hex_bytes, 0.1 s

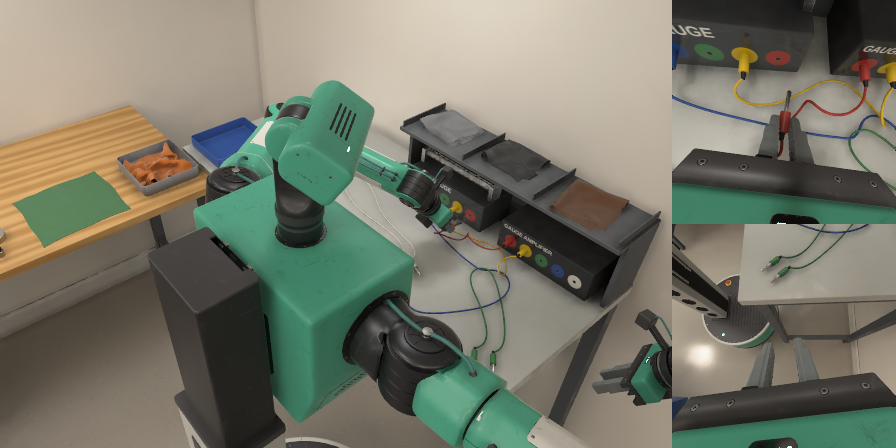R 493 907 639, -45 80 39, 67 1 74, 26. L 293 988 1181, 51 81 30, 52 -1 -86, 13. Base. Camera 1891, 0 64 77, 100 0 0

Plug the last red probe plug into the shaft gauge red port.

800800800800800800C468427E085D8518027A4EFB800800800
